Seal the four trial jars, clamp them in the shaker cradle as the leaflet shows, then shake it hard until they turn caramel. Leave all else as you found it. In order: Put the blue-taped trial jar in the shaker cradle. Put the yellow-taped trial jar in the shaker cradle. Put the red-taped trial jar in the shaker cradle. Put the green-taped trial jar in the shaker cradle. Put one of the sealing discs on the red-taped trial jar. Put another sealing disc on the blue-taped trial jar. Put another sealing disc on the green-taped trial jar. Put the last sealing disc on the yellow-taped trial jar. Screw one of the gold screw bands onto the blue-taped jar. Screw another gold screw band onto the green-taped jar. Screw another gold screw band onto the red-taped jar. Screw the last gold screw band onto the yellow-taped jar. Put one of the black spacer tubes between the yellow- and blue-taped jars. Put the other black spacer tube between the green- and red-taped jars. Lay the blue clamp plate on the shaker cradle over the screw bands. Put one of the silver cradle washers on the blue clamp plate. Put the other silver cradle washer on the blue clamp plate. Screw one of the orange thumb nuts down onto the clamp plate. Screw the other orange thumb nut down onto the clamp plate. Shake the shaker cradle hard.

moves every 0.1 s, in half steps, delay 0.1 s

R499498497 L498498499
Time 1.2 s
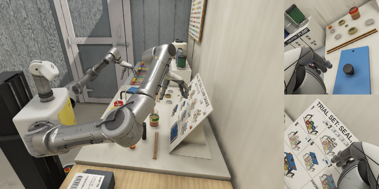C526 R538589423500600499598500518104t509490633i525612635m507613635r489613631e485573343 L470611550500600500402500482104t509510633i525388635m507387635r489387631e380613577

R499496497 L498494499
R497490498e501492503 L498488496e503490499
R497478498e502482501 L498478496e503480499
R498468496e502472501 L497468498e503472499
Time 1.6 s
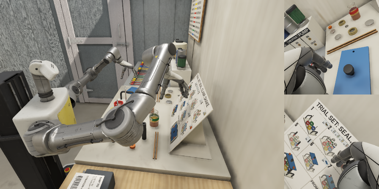C526 R538587423500600499598501518104t509490633i525612635m507613635r489613631e485572344 L470610550500600499402500482104t509510633i525388635m507387635r489387631e380612577

R498460496e501464503 L498460499e503464499
R499454497e501460505 L499452497e504456500
R498444499e500454507 L499442497e504448500
R497450498e501456505 L497448498e503452499
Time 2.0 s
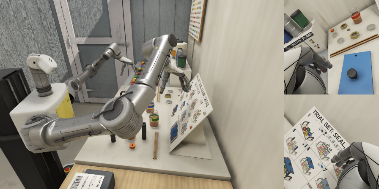C526 R538578423500600499598501518104t509490633i525612635m507613635r489613631e485565344 L470601550500600499402500482104t509510633i525388635m507387635r489387631e380604577

R498454496e501458503 L497454498e503458499
R499458497e502460501 L498458496e503462499
R499452497e502458504 L499454497e503456499
R497452498e502456504 L498450499e503454499
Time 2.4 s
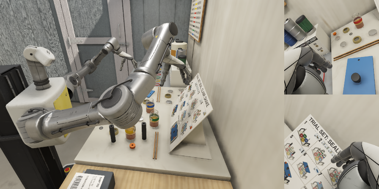C526 R538569423500600499598501518104t509490633i525612635m507613635r489613631e484555344 L470591549500600499402500482104t509510633i525388635m507387635r489387631e381595577

R497452498e501456503 L497450498e503454499
R498456496e501458503 L498456496e503458499
R499458497e501462503 L499458497e503460499
R499460497e502464504 L498460499e503462499
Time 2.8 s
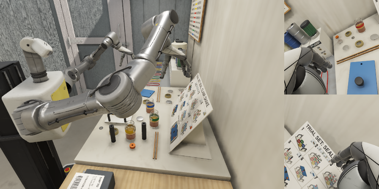C526 R538559423500600499598500518104t509490633i525612635m507613635r489613631e484546344 L470582550500600499402500482104t509510633i525388635m507387635r489387631e380585577

R498460499e503462502 L497458498e503462499
R497454498e501458503 L497452498e503456499
R498456496e502460501 L498456496e503458499
R498454496e501460503 L498456496e503458499
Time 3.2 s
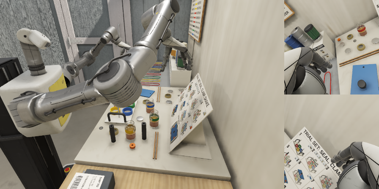C526 R538551423500600499598500518104t509490633i525612635m507613635r489613631e485537344 L470573550500600499402500482104t509510633i525388635m507387635r489387631e380576577

R498458496e501460503 L499458497e503460499
R498462496e501464503 L498460499e503462499
R497462498e502466504 L497460498e504464500
R498458499e502464504 L497458498e503462499
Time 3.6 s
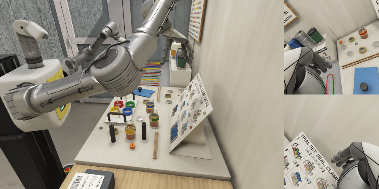C526 R538543423500600499598500518104t509490633i525612635m507613635r489613631e484529344 L470565550500600499402500482104t509510633i525388635m507387635r489387631e380568577

R498458499e502460504 L498458496e503460499
R498458496e502460501 L498456496e503458499
R498454496e501458503 L498454496e504456500
R498456496e502460504 L497456498e504458500
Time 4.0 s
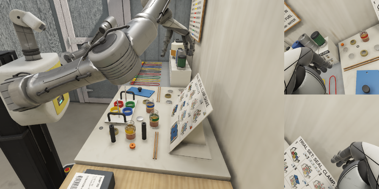C526 R538534423500600499598500518104t509490633i525612635m507613635r489613631e485520344 L470556550500600499402500482104t509510633i525388635m507387635r489387631e380560577

R498462496e503464502 L498462499e503464499
R498472496e503470499 L498472499e500472500
R499484497e502482501 L498482496
hold
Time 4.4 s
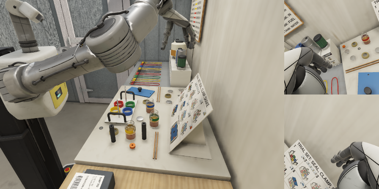C526 R538527423500600499598500518104t509490633i525612635m507613635r489613631e485512343 L470550550500600499402500482104t509510633i525388635m507387635r489387631e380552577

hold
L498496499
hold
hold
B500501499
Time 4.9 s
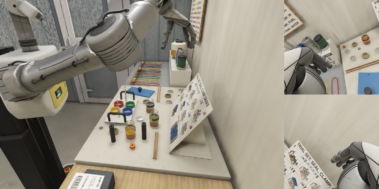C526 R539527423500600499598501518104t509490633i525612635m507613635r489613631e485511343 L470549550500600499402500482104t509510633i525388635m507387635r489387631e380551577

B501508495
B502518488
B504530481
B505540474
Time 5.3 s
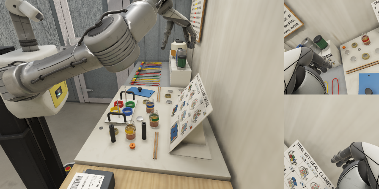C526 R538527422500600500599500517104t509490633i525612635m507613635r489613631e483511345 L472549550500600500401500483104t509510633i525388635m507387635r489387631e382551580

B506550468
B507556463
B508561460
B509563459
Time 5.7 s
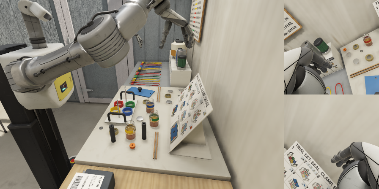C526 R537527428500600499600500508104t509490633i525612635m507613635r489613631e475511354 L482549561500600499400500492104t509510633i525388635m507387635r489387631e396551597

B509563459
B508560461
B507556464
B507549468
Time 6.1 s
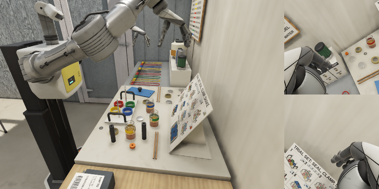C526 R537527434499600499600500496104t509490633i525612635m507613635r489613631e466511368 L498550573500600499400500504104t509510633i525388635m507387635r489387631e416551618

B505540474
B504529481
B502518488
L495496495
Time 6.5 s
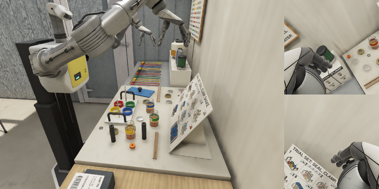C526 R537527438499600499599501488104t509490633i525612635m507613635r489613631e461511377 L509549579500600499401500512104t509510633i525388635m507387635r489387631e431551631

hold
hold
hold
hold
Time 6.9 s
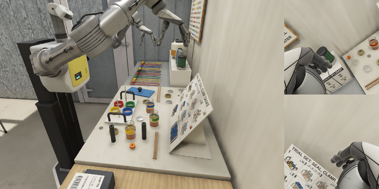C526 R536527437500600500599500487104t509490633i525612635m507613635r489613631e461511378 L509549579500600500401500513104t509510633i525388635m507387635r489387631e432551632

hold
hold
hold
hold
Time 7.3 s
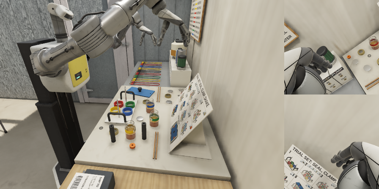C526 R536527438499600499599501488104t509490633i525612635m507613635r489613631e461511378 L510550580500600499401500512104t509510633i525388635m507387635r489387631e432551632

E488505
E463515
E435527
E420532
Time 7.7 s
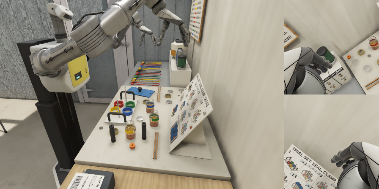C526 R536527438499600499599500488104t509490633i525612635m507613635r489613631e461511378 L510549579500600499401500512104t509510633i525388635m507387635r489387631e432551632

R496498498 L496498498 E429529
hold
hold
hold
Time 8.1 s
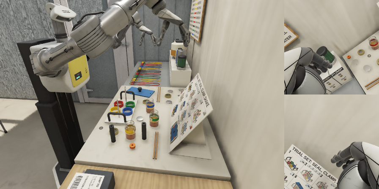C526 R536527438499600499599500488104t509490633i525612635m507613635r489613631e461511378 L510549579500600499401500512104t509510633i525388635m507387635r489387631e432551632

hold
hold
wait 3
L501498496500502498500
L511500489500506496500
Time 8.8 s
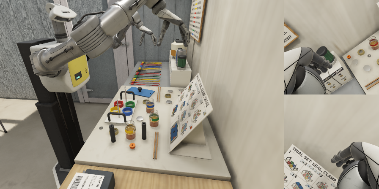C526 R536527438499600499599500488104t509490633i525612635m507613635r489613631e461511378 L510549579500600499401500512104t509510633i525388635m507387635r489387631e432551632

L520500481499510492500e513504494
L531502472498514486500e513508494
L540502463500518482500e519510492
L548504452499522478500e531520486
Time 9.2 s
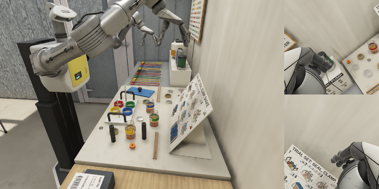C526 R536527438499600499599500488104t509490633i525612635m507613635r489613631e461511378 L514550576506600499402506519104t509510633i525388635m507387635r489387631e434552632

L557500440498528472500e534522484
L563500428500532466500e536522481
L566496415503536461500e540522479
L564494401504542455500e547522472
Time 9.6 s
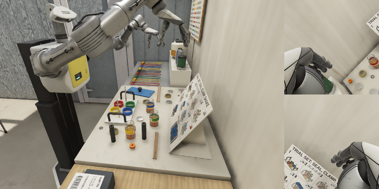C526 R536527438499600499599501488104t509490633i525612635m507613635r489613631e461511379 L527550565523597496410522537104t509510633i525388635m507387635r489387631e440555629

L562492385506546449500e549526470
L554486372509550444500e552522465
L543482362512552436500e552520463
L533470363521552425500e550514464
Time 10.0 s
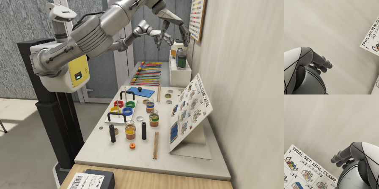C526 R536527438499600499599500488104t509490633i525612635m507613635r489613631e461511378 L542549542551585490438545564104t509510633i525388635m507387635r489387631e450558623

L520460387531546413500e540506469
L506452419539538406500e524502481
L491454441547532405500e511502491
L475464447553530405500e509496493
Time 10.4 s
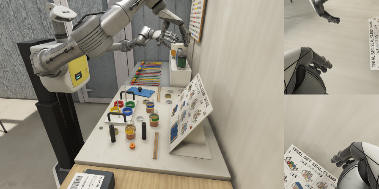C526 R536527438499600499599501488104t509490633i525612635m507613635r489613631e461511378 L549540519586548483491548587104t509510633i525388635m507387635r489387631e458558617

L460480440557530404500e506492497
L443502431561534406500e506490497
L430520424565540407500
L421532419569544405500
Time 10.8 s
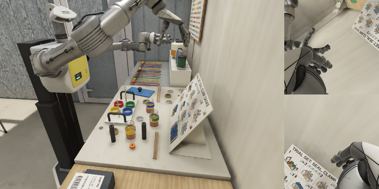C526 R536527438499600499599500488104t509490633i525612635m507613635r489613631e461511379 L542534507595493471529501596104t509510633i525388635m507387635r489387631e458556617

L421534413570548400500
L427534412572550396500e538482467
L435544413573554392500e549482456
Re502502502 L440564421579556393500e552474451
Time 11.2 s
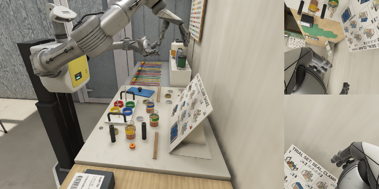C526 R536527438499600499599500488104t509490633i525612635m507613635r489613631e461511379 L528538491567461437535442573104t509510633i525388635m507387635r489387631e463553614

L435584436584562399500e552460449
L433598460591566406500e546440448
L436602492594566418500e538426451
L455594526596560428500e530424454
